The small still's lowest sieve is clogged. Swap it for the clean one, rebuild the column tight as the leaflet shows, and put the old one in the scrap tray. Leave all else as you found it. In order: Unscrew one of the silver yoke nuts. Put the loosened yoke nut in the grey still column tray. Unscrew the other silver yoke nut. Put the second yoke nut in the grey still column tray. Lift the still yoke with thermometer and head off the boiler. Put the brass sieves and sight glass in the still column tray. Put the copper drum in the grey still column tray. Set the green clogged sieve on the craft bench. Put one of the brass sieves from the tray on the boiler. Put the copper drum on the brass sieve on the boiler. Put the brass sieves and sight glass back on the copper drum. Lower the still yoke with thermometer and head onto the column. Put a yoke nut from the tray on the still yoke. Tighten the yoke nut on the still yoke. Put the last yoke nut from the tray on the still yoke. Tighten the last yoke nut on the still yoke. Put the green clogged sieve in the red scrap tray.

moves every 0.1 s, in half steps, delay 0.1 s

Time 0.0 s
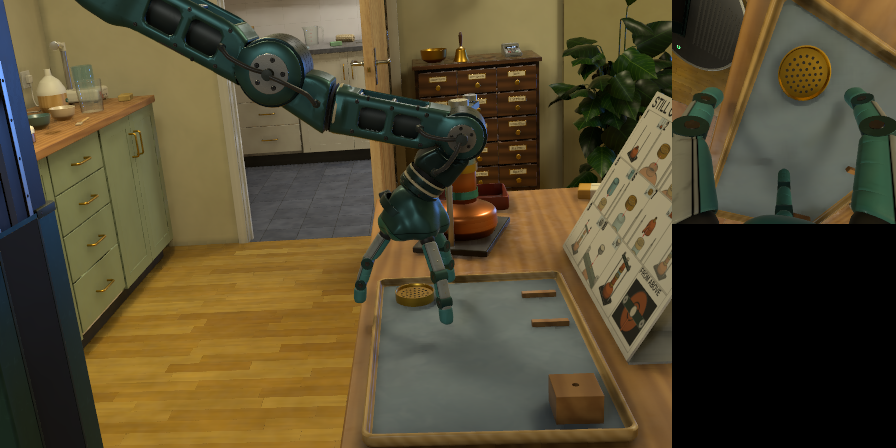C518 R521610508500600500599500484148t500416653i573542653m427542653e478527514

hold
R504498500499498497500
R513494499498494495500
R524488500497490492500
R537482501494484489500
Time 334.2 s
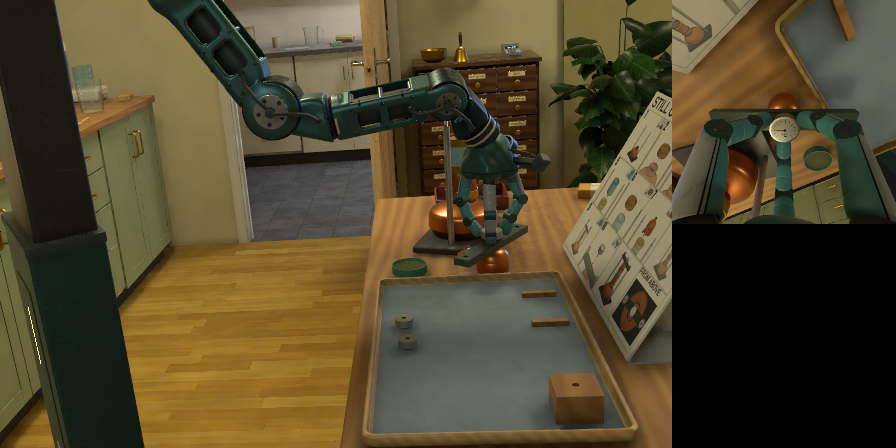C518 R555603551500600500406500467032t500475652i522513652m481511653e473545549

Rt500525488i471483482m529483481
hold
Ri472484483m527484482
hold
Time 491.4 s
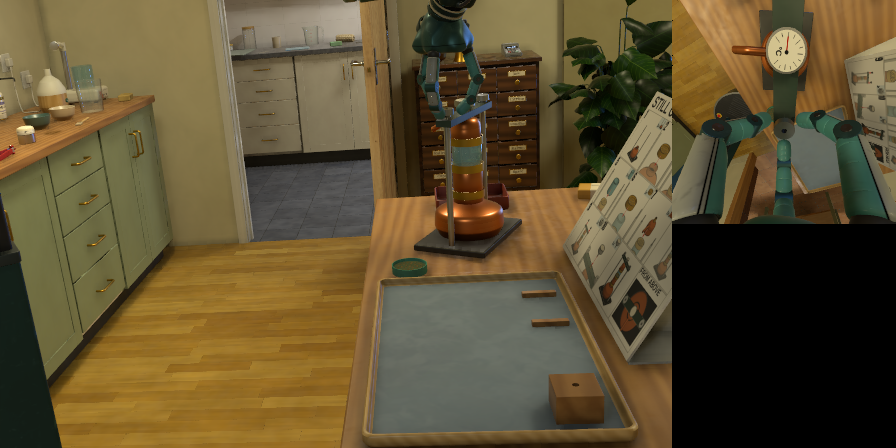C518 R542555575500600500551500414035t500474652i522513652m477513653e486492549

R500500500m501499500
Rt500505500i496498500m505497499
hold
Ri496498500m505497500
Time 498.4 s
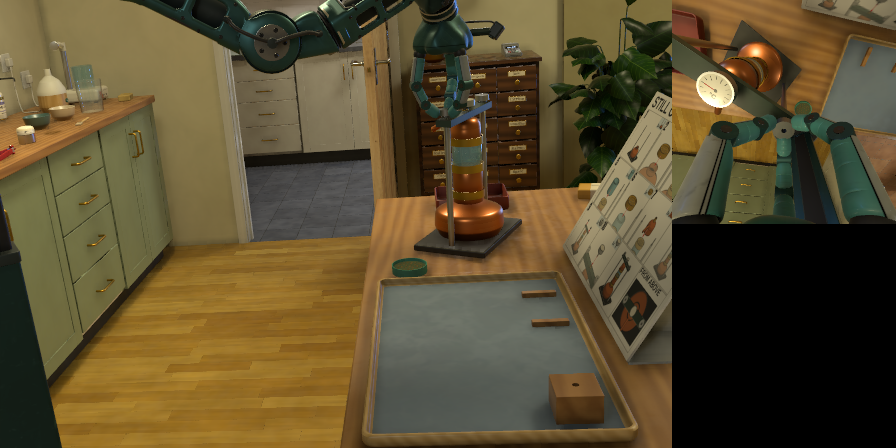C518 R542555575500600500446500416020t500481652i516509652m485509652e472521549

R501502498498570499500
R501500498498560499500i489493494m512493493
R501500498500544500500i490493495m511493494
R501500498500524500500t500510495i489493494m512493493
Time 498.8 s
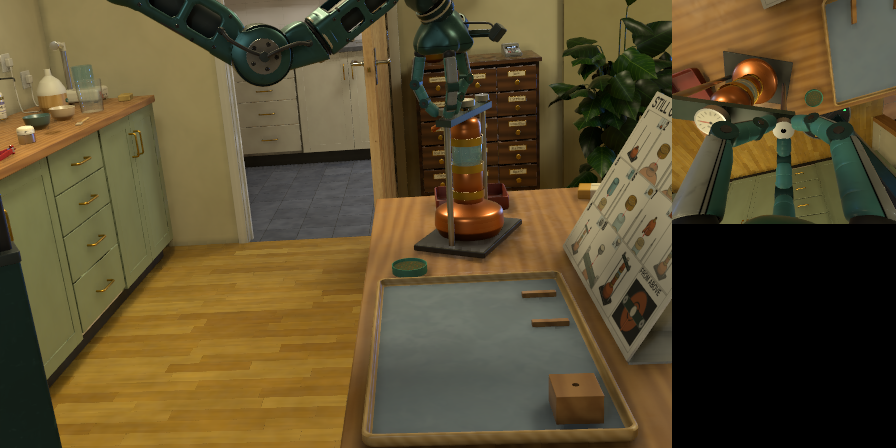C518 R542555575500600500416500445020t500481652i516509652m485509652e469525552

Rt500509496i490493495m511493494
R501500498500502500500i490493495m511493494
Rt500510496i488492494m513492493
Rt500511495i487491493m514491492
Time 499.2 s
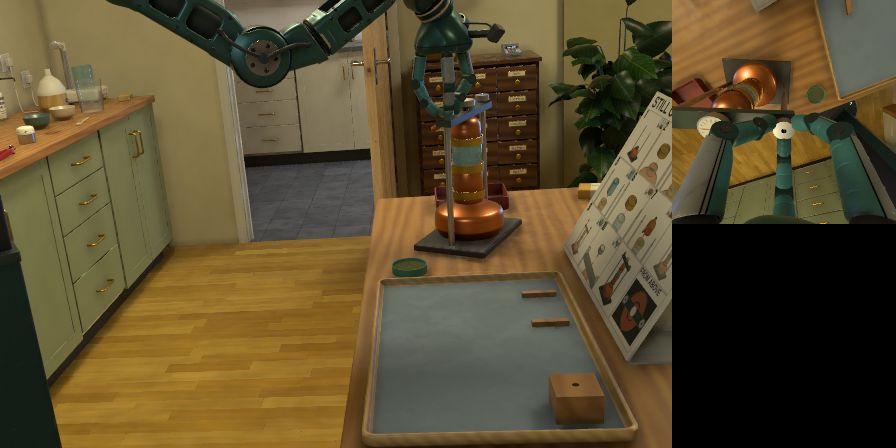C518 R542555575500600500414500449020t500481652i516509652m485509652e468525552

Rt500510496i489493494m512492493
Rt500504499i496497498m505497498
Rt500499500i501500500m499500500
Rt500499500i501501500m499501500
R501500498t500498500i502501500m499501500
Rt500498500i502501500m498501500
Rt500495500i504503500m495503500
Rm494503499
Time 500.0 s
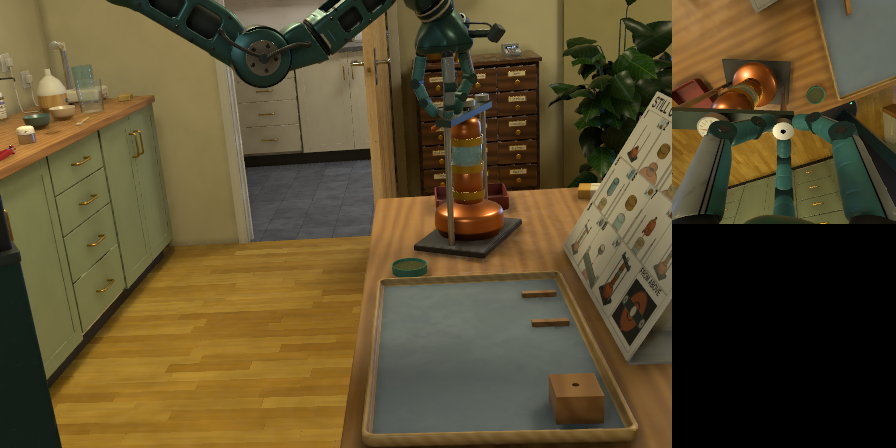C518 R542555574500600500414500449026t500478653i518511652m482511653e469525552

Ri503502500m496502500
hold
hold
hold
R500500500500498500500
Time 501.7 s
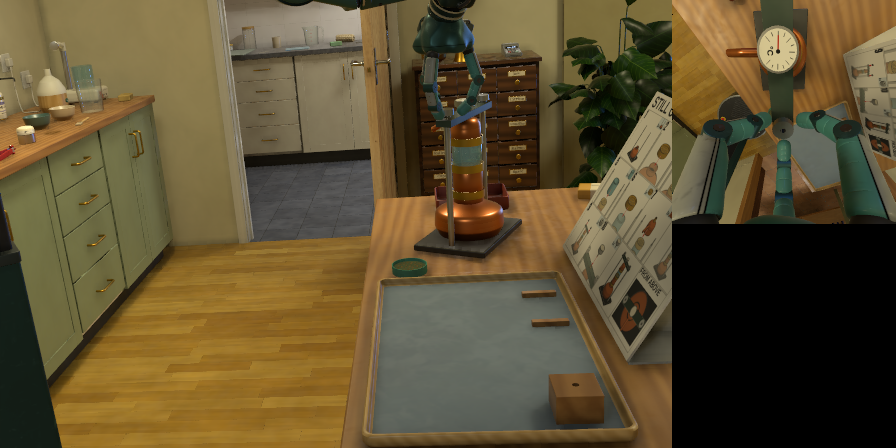C518 R542555575500600500551500414035t500474653i522513652m477513653e486493549

hold
hold
Rt500502500i499500500m502499500
Rt500506500i496498500m505497500
hold
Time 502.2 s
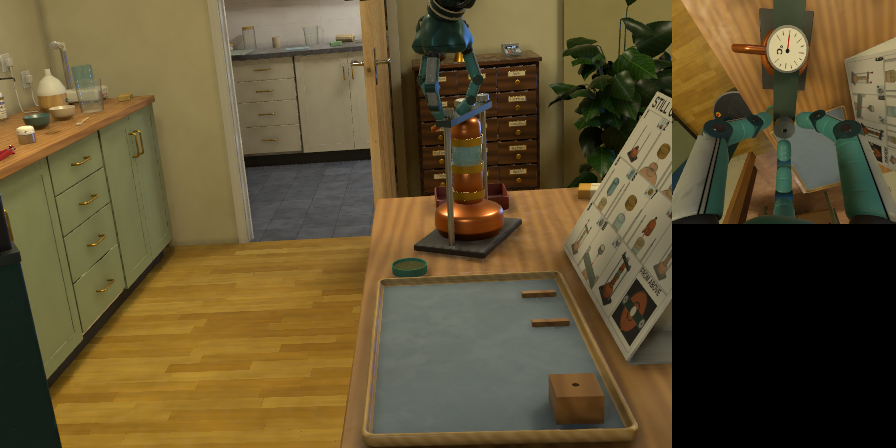C518 R542555574500600500551500414030t500478653i520512652m480512653e486491550

Rt500506500i496498500m505497500
Rt500505500i496498500m505497500
Rt500501500i496498500m505497500
Ri499500500m505497500
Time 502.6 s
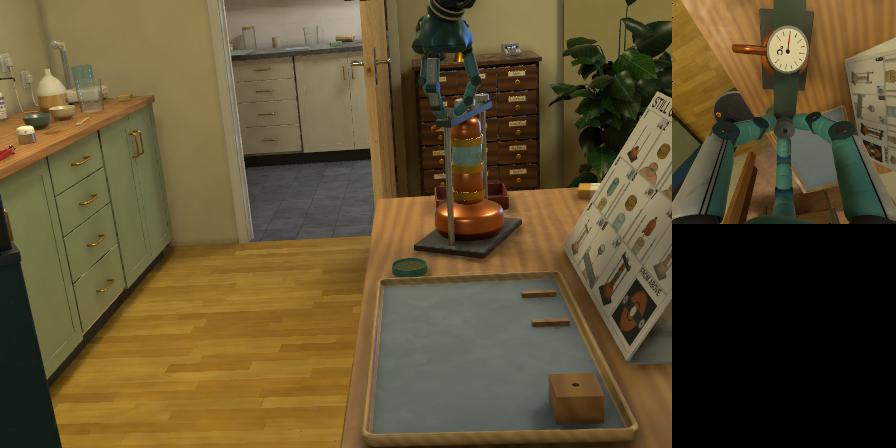C518 R542555575500600500551500414023t500481653i518510653m484509653e486491550

R501500498500512500500t500506498i495497498m506497497
R500502500500526500500t500512495i489493494m511494493
R500502500500544500500t500515493i485491491m515491490
R500500500500560500500t500515493i484490491m516491490
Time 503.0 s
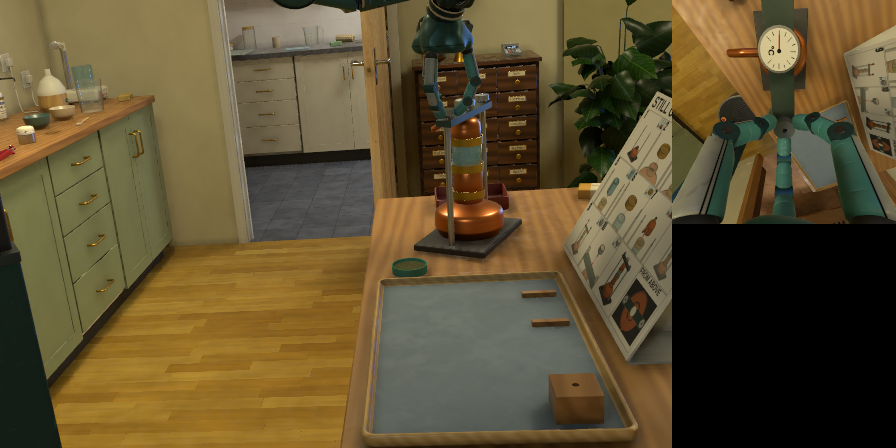C518 R542555575500600500536500407020t500482653i517510652m485509652e483501549

R501500498501570498500
R501500498501572498500
R501500498500574500500
R501500498500572500500
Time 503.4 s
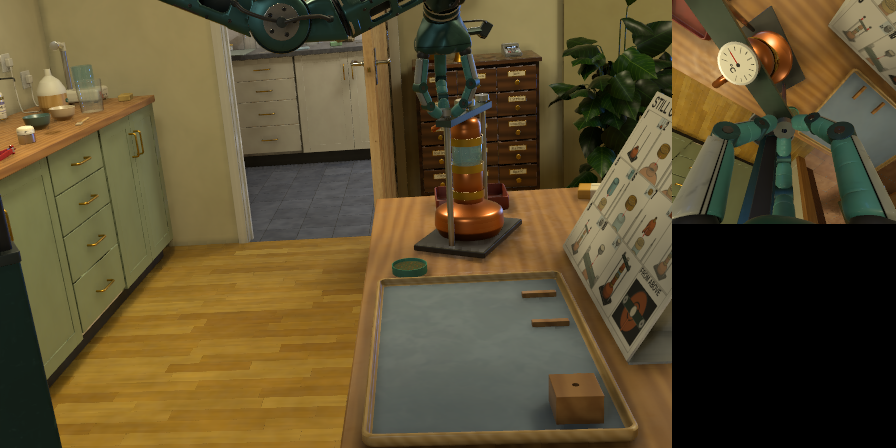C518 R542555575500600500486500401020t500482653i517510652m485508652e476515548

R501500498500572500500
R501500498500572500500
R501500498500574500500
R501500498498574499500
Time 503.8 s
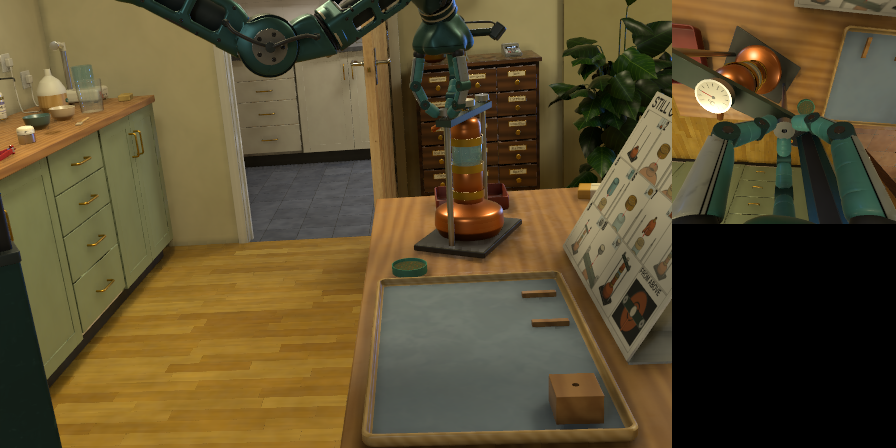C518 R542555575500600500438500422020t500482653i516509652m485509652e471522549

R501500498498562499500
R501500498500546500500
R501500498500528500500
hold
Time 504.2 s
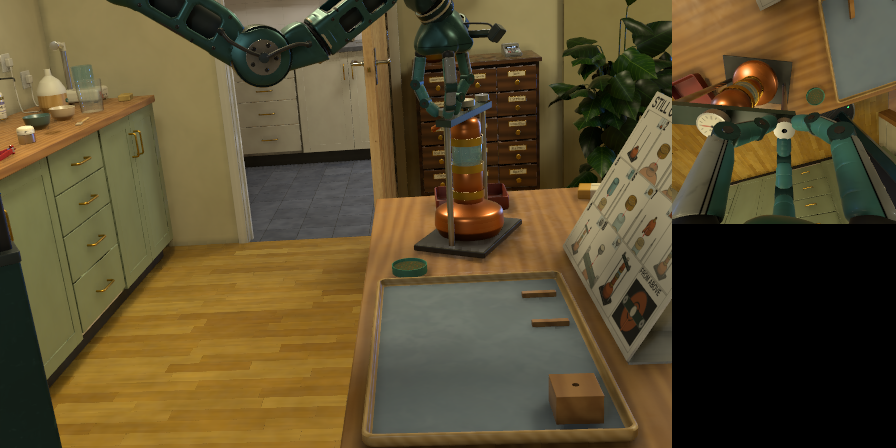C518 R542555575500600500415500448020t500482653i516509652m485509652e469525552

hold
Rt500513494i486491493m514491492
Rt500506498i494496497m507496497
R501500498500500500500t500499500i501500500m499500500
Rt500499500
Rt500498500i501501500m499501500
Rt500498500i502501500m499501500
Rt500496500i503502500m497502500
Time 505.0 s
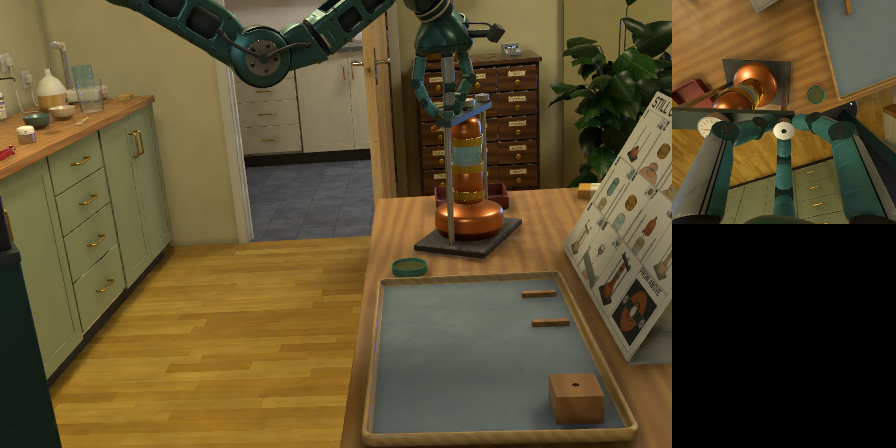C518 R542555575500600500414500449024t500480653i518510652m483510653e469525552

Rt500495499i504503500m494503499
hold
Rm497502500
Rt500499500
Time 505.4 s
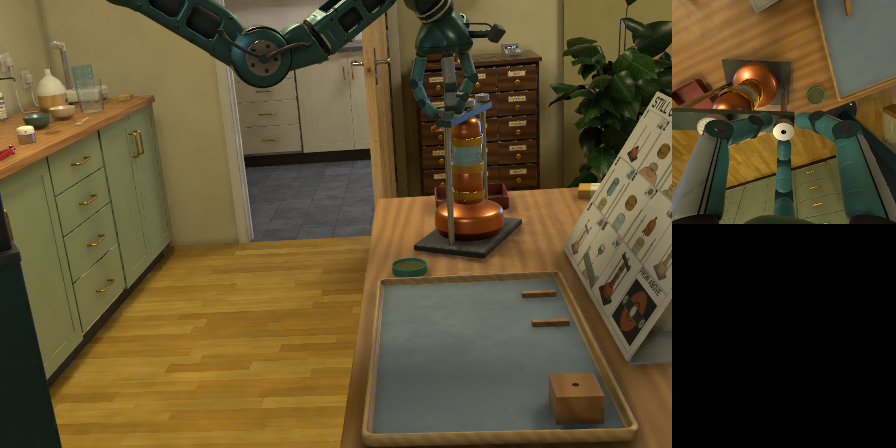C518 R542555575500600500414500449034t500475652i522513652m478513652e468525552

hold
hold
R500500500500484500500
R499500497500462500500
R499500497500434500500
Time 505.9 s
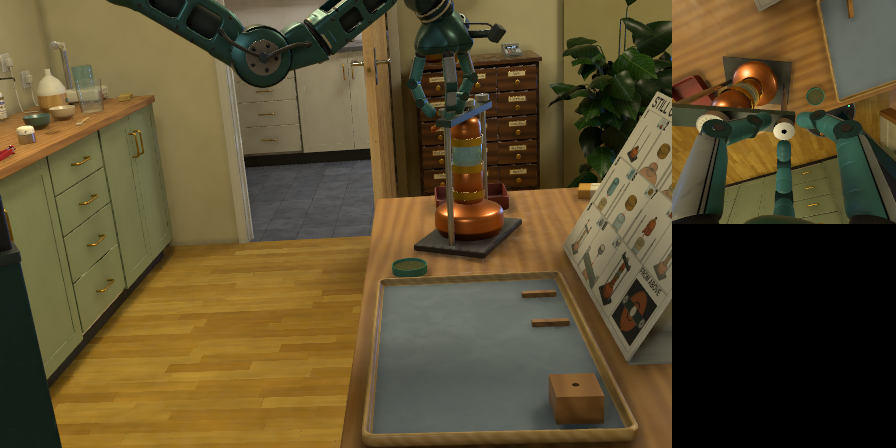C518 R542555575500600500421500439036t500474652i522513652m477513653e469524551

R501498498500410500500
R501498498500396500500
R502500501500390500500
R502500501502392501500
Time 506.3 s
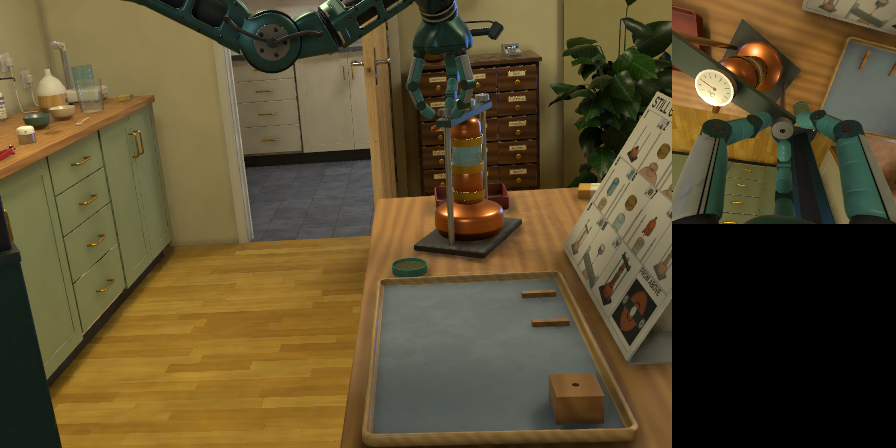C518 R542555574500600499489499401036t500474652i522513652m477513653e476516548

R501498503502394501500
R499498502500410500500
R499498502500432500500
R498500499500454500500
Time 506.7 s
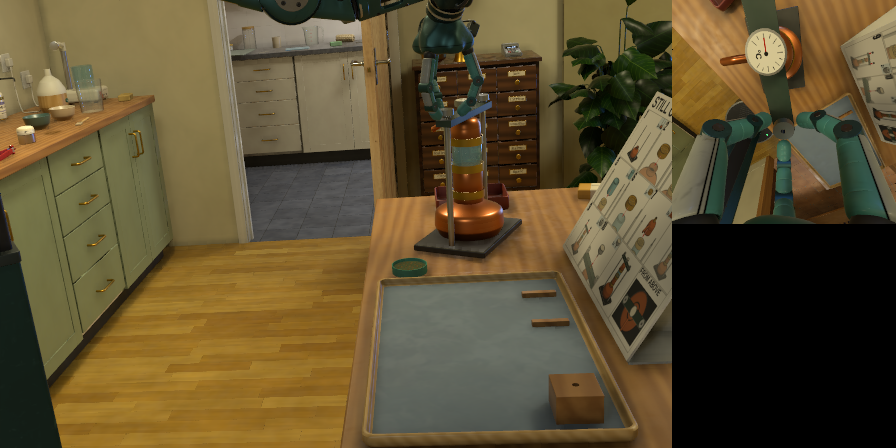C518 R542555575500600500542500409036t500474652i522513652m477513653e484498549

hold
R500500500500494500500
hold
hold
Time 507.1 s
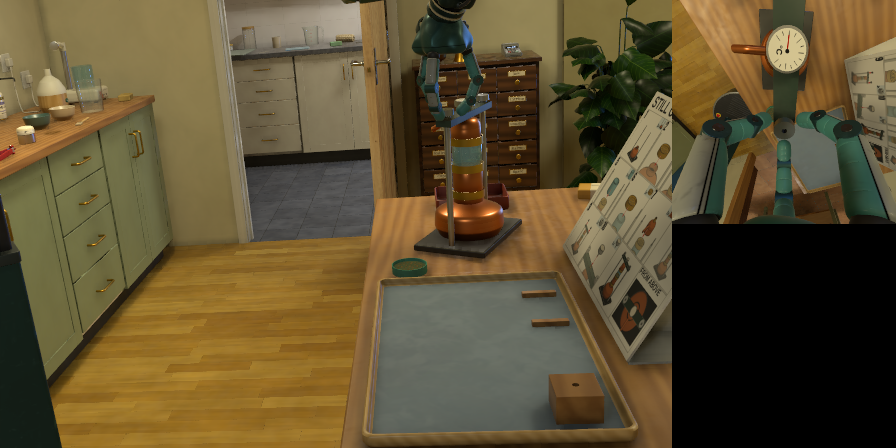C518 R542555575501600500551500414036t500474652i522513652m477513653e486492549

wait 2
Rt500501500i499499500m502499500
Rt500505500i496498500m505497500
hold
Rt500505500i496498500m505497500
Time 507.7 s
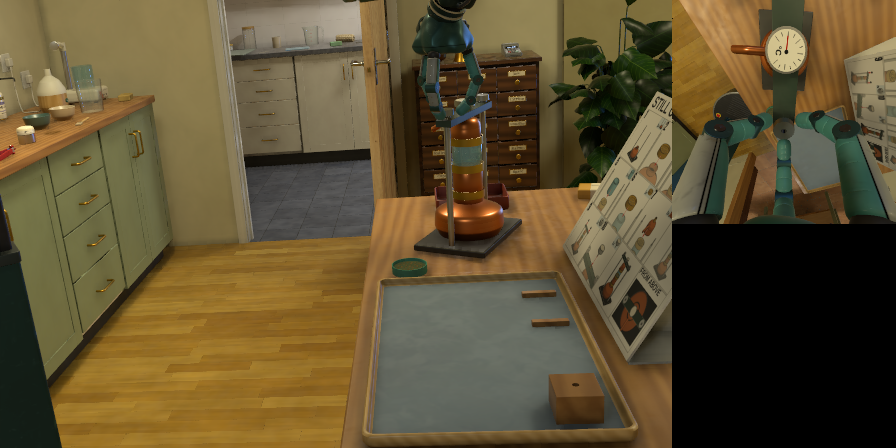C518 R542555575500600500551500414028t500478652i520511652m481511653e486492549

Rt500505500i496498500m505497500
Rt500505500i496498500m505497500
Rt500499500i496498500m505497500
Rt500504498i495497498m506497497
Rt500509496i489494494m511493493
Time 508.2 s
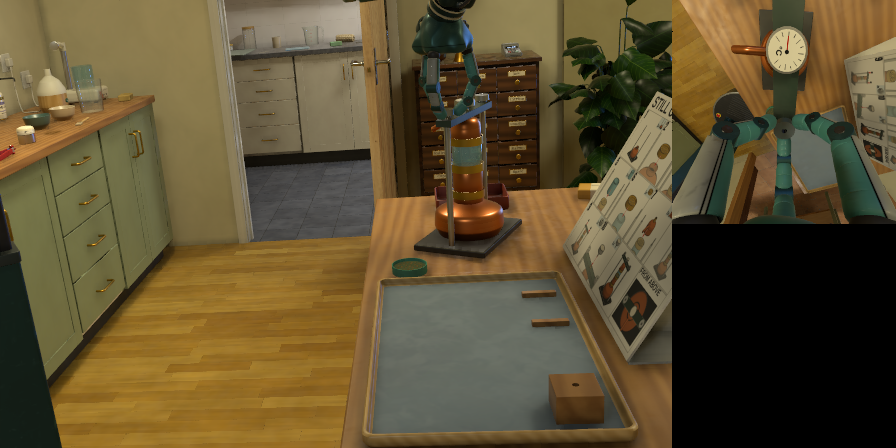C518 R542555574501600500551500414022t500480653i517510653m484509654e486492549

Rt500514493i484491490m516490489
Rt500514494
R500500500500512500500
R500500500500526500500
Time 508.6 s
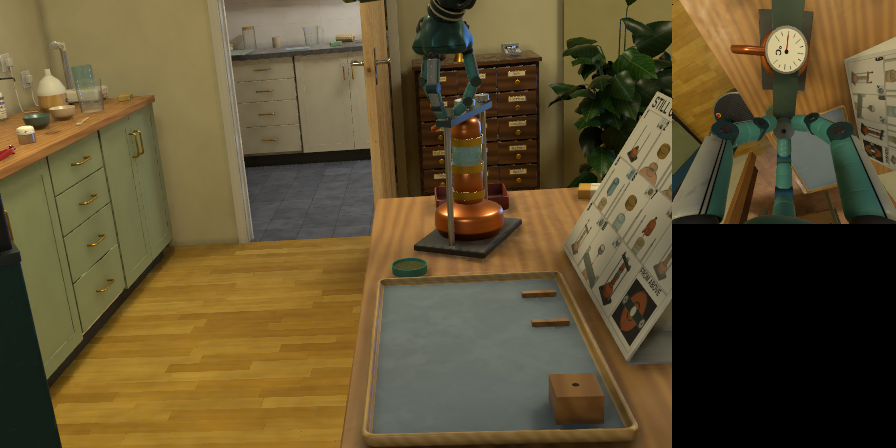C518 R542555575500600500548500412020t500482652i516509652m485509652e485494549

R500498500500546500500i485491492
R500498500500562500500
R500498500500570500500
R500500500501572498500
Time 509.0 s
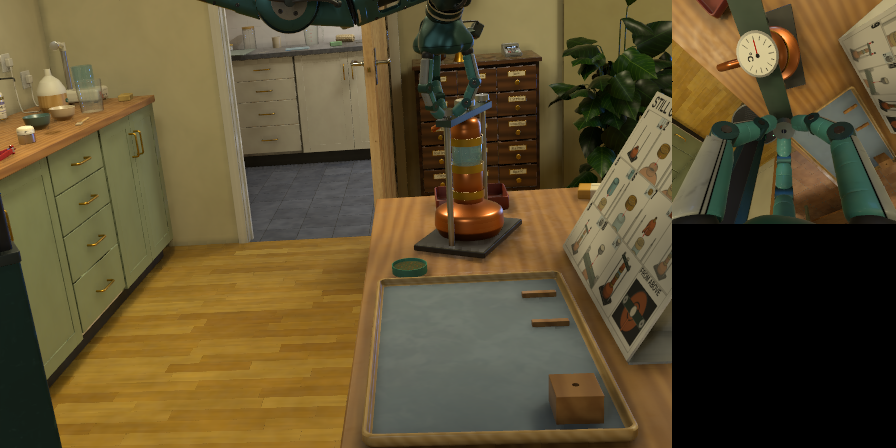C518 R542555575500600500511500401020t500482652i516509652m485509652e480509548

R500500500501574498500
R500500500500574500500
R500500500500572500500
R500500500500572500500
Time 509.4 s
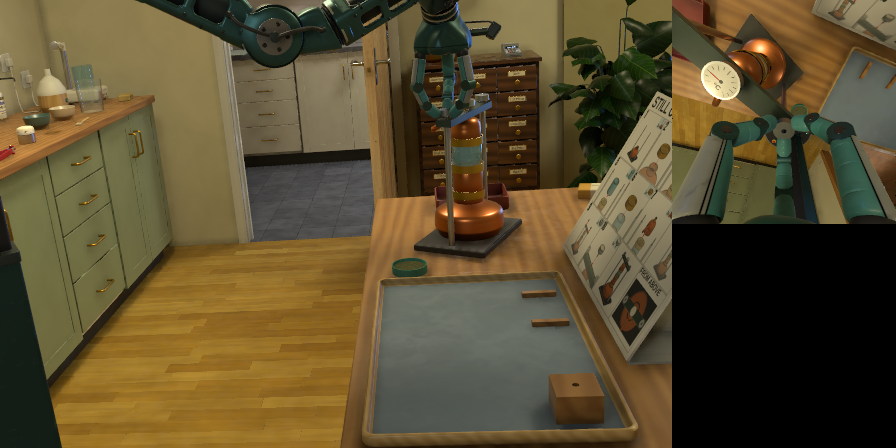C518 R542555575500600500453500412020t500482652i516509652m485509652e473519548

R500500500500572500500
R500500500500572500500
R500500500498562499500
R501500498498546499500
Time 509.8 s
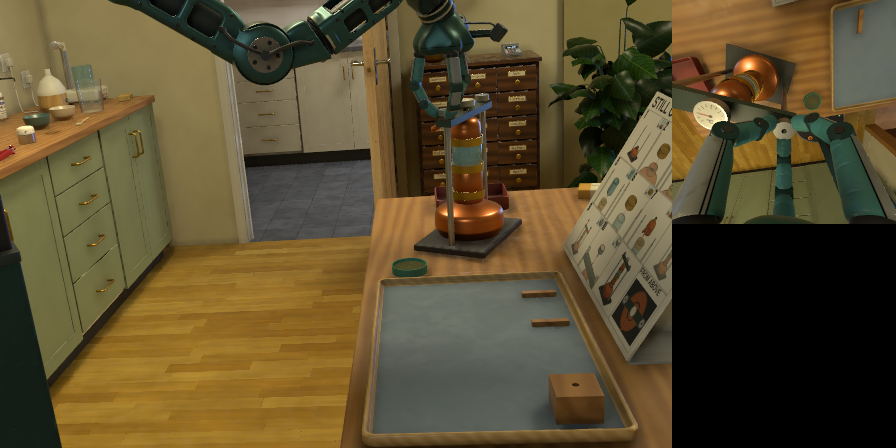C518 R542555575500600500421500439020t500482652i516509652m485509652e469525551

R501498498500526500500
hold
R501500498
hold
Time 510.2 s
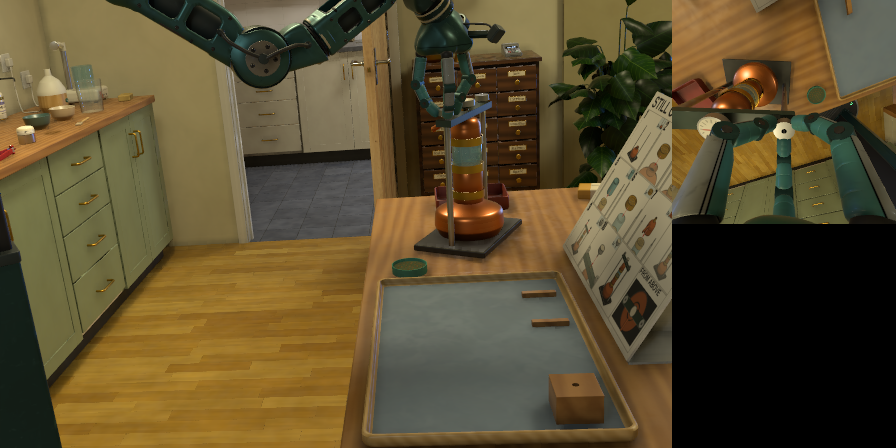C518 R542555575500600500414500449020t500482652i516509652m485509652e468525552

Rt500511495i487492493m514491493
R500498500t500505498i495497497m506496497
R499498502t500499500i501500500m499500500
Rt500499500
Rt500498500i501501500m499501500
R499500502500482500500t500498500i501501500m498501500
R499500502500460500500t500496500i504502500m496502500
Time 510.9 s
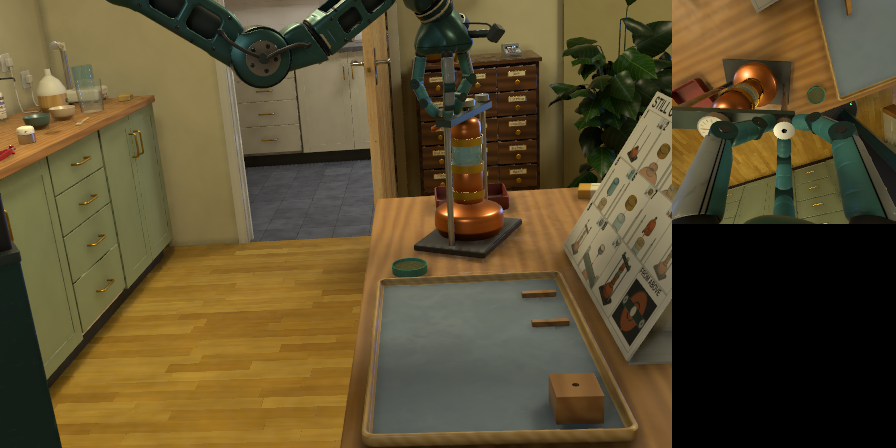C518 R542555575500600500415500448024t500479653i518511652m483510653e469525552

R498502499500432500500t500495500i505503500m495503500
R501502498500408500500i504502500
R502500496500394500500i501501500
R503498497500392500500
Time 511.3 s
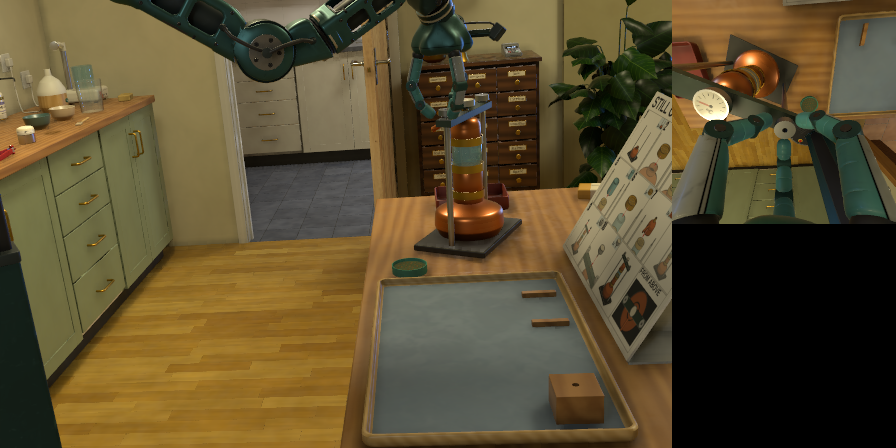C518 R542555575500600500454500411035t500474653i523513652m478513653e474519548

R503498499502398501500
R502498501502404501500
R501498503500416500500
R501498503500434500500
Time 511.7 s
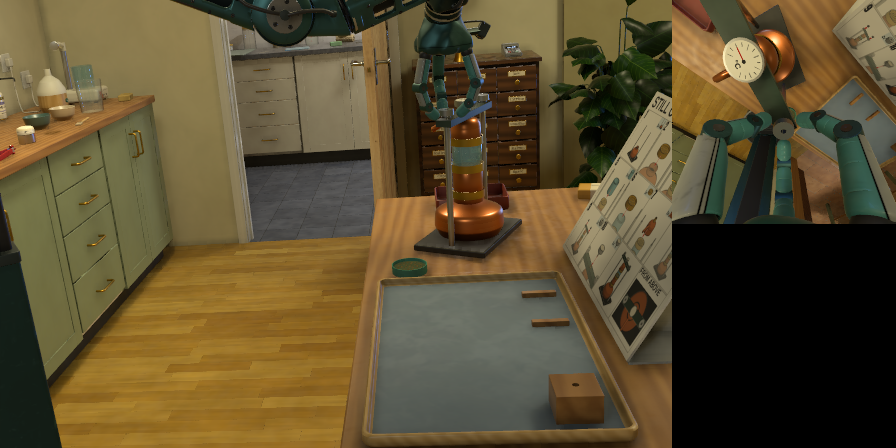C518 R542555575500600500530500405035t500474653i522513652m478513653e482503548

R499498502500452500500
R498500499500472500500
R498500499
hold
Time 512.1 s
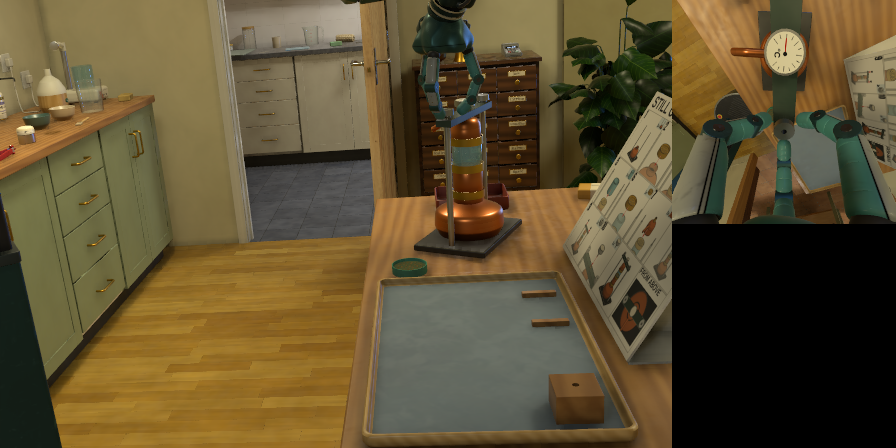C518 R542555575500600500551500414035t500474653i522513652m478513653e486491550

hold
Rt500502500i498499500m502499500
Rt500505500i496498500m505497500
Rt500505500
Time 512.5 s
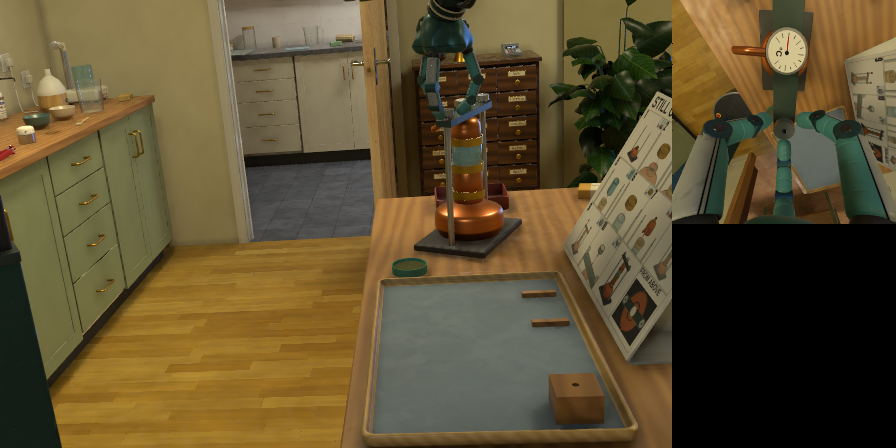C518 R542555575500600500551500414031t500476653i521512652m479512653e486491550

Rt500505500i496498500m505497500
Rt500505500i496498500m505497500
Rt500505500i496498500m505497500
Rt500500499i498499500m501500499
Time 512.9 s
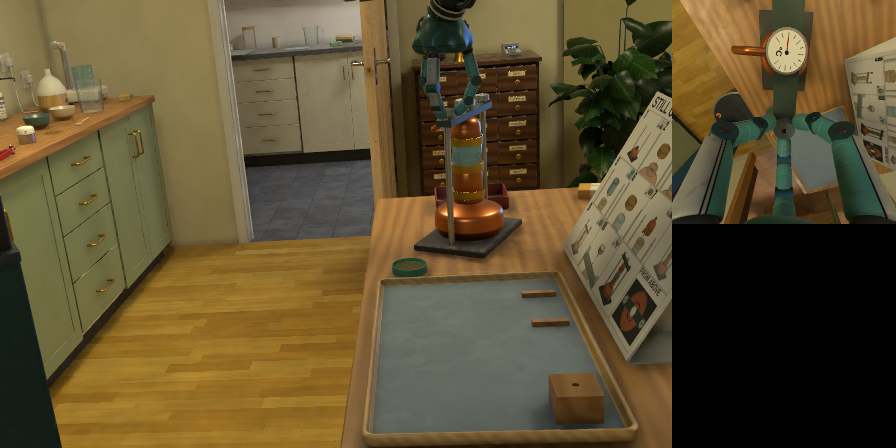C518 R542555575500600500551500414022t500481653i517510653m483510654e486491550

R502500501500512500500t500505497i494497497m507496496
R502502501500528500500t500510495i488493493m513492492
R500502500500548500500t500514494i484491491m519489490
R500500500500564500500m518490490
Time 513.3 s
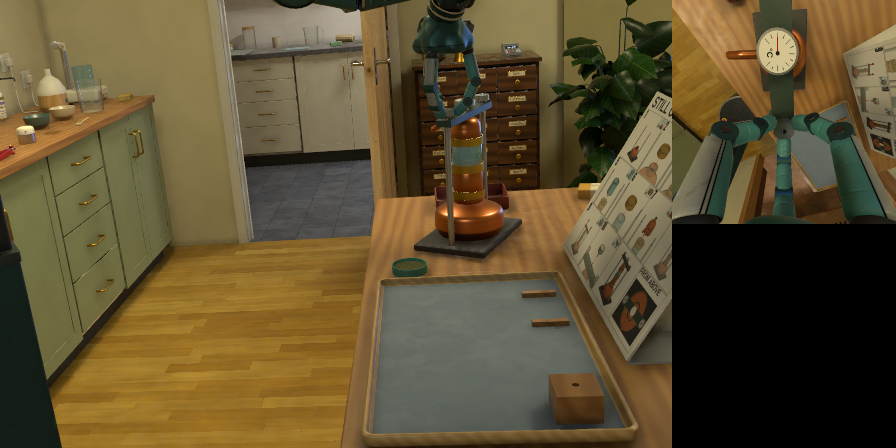C518 R542555575500600500534500406020t500482652i516509652m484509652e483501549

R498502499500572500500t500511495i487492493m516491492
R500502500500572500500t500509496i490494495m512493494
R500502500500572500500i489494494m513492493
R500502500500572500500t500511495i487493493m515491492
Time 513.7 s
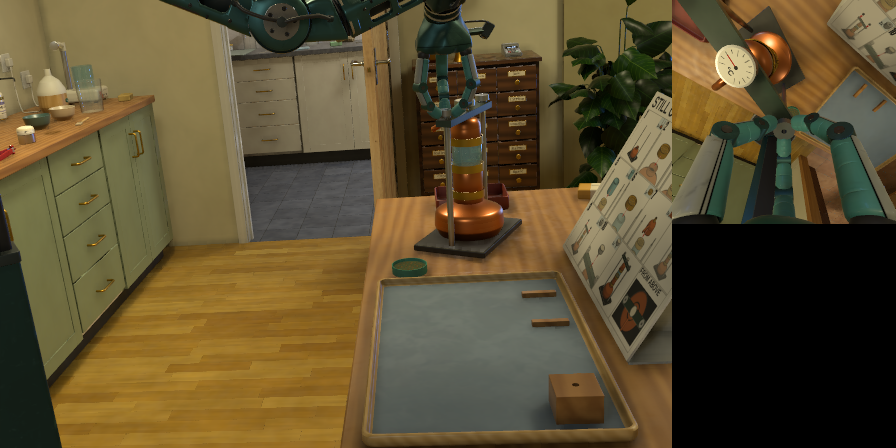C518 R542555575500600500477500403020t500482652i516509652m484509652e476515548

R498500499501574498500t500512495i486492493m516490491
R497500501500574500500t500511495i487493493m515491492
R497500501500572500500t500512494i486492492m516490491
R497500501500570500500t500513494i485491492
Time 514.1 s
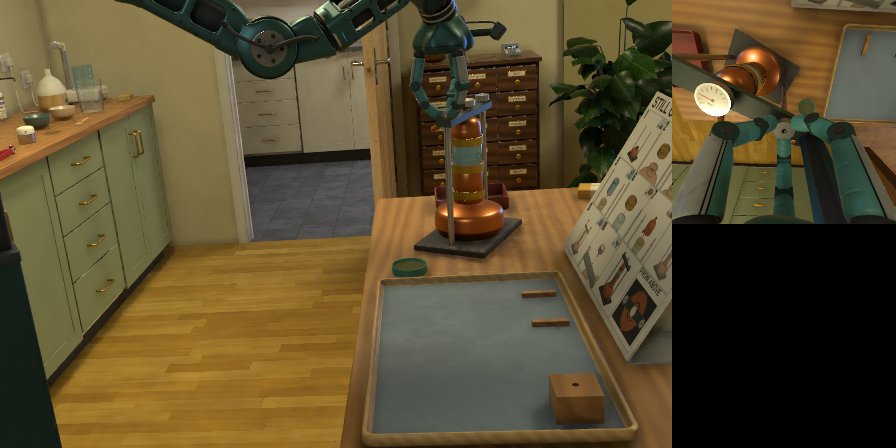C518 R542555575500600500431500428020t500482652i516509652m484509652e471523550

R497500501500560500500
R497500501500544500500
R497500501498524499500
hold
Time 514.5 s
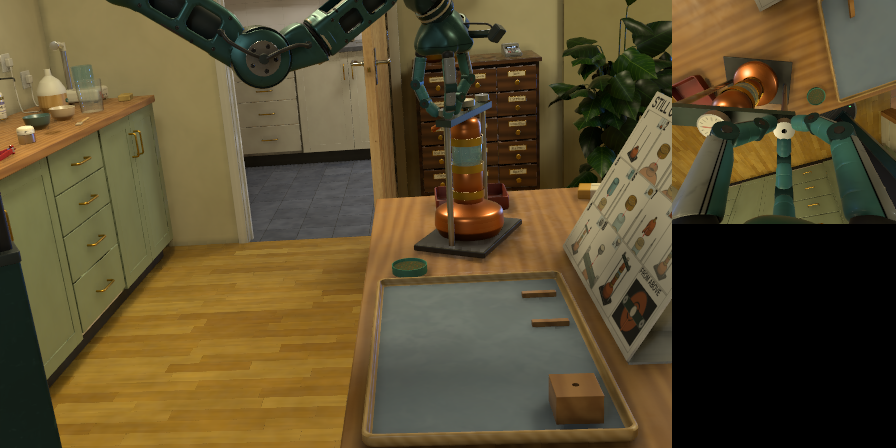C518 R542555575501600500414501449020t500482652i516509652m484509652e468525552

hold
R497500501t500510496i488493494m513492493
Rt500504499i495497498m505497498
Rt500499500i501500500m499500500
Rm499501500
Rt500499500i501501500m498501500
Rt500498500i502501500m498501500
Rt500495500i504502500m495503500
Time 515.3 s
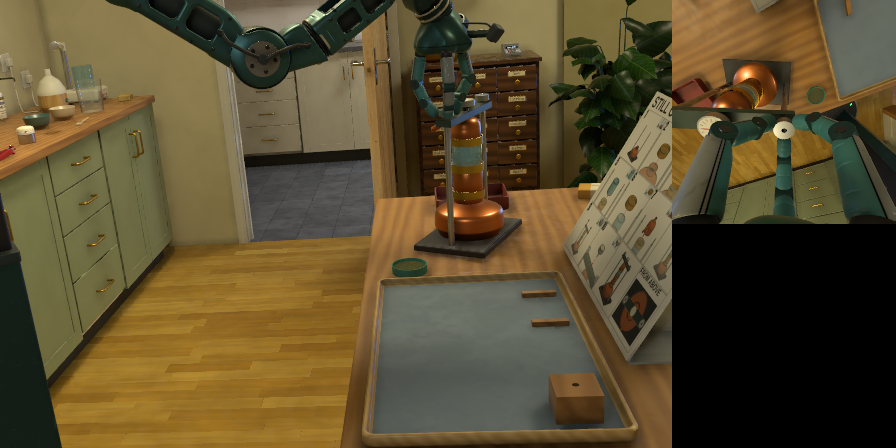C518 R542555575501600500414500449024t500480653i518511652m483510653e468525552

Rt500494500i505503500
R500500500t500496500i503502500
Rt500499500
R500500500500498500500
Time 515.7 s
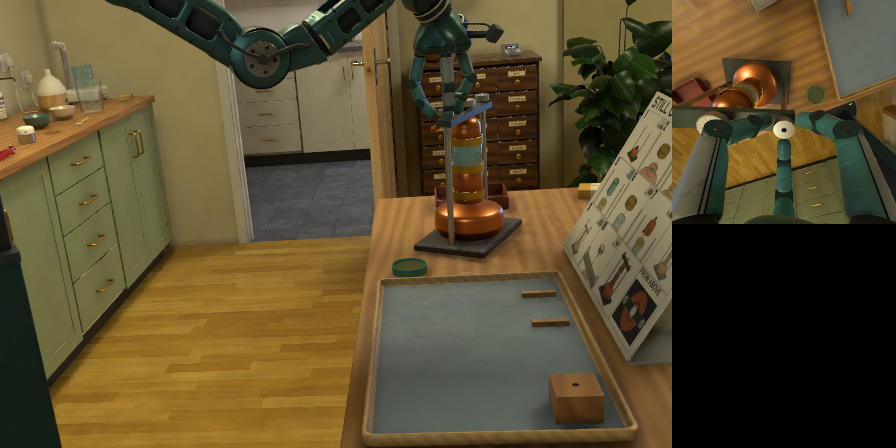C518 R542555575501600500414500449035t500474653i522513652m478513653e468525552

R500500500500482500500
R501498498500458500500
R501498498500428500500
R501500498499406502500
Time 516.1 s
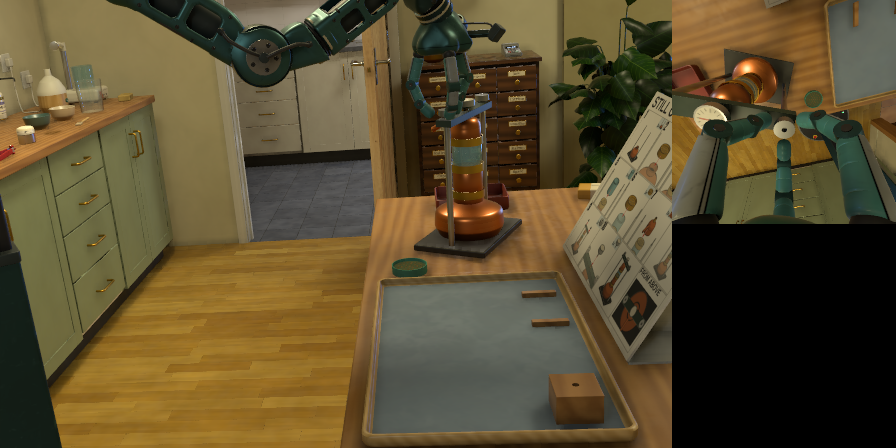C518 R542555575501600499432500426035t500474653i522513652m478513653e470524550

R503500499500394500500
R503498499502392501500
R503498499502394501500
R503498499502398501500
